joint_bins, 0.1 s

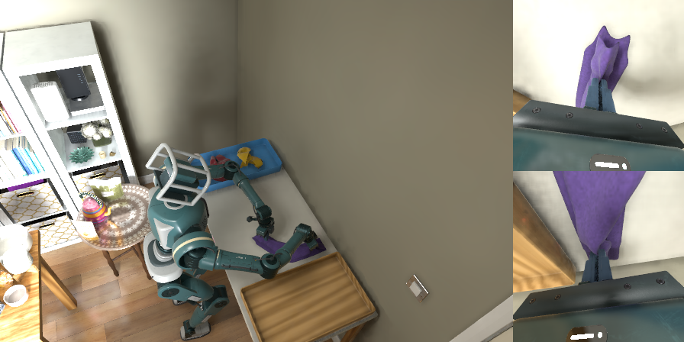R joints 80 28 -96 62 -106 56 -146, 660 -200 814, 39 4 -92, -11 99 0, 3. L joints 78 4 -95 82 -105 76 -153, 449 -77 815, 8 -11 -99, 79 62 0, 3. Torso joints 355. Base. Camera -39 -993 2451, 28 62 -73, 93 -36 4

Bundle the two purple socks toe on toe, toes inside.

126 125 128 124 128 127 127 6 127 129 127 128 127 126 127 1 128 128 128 128
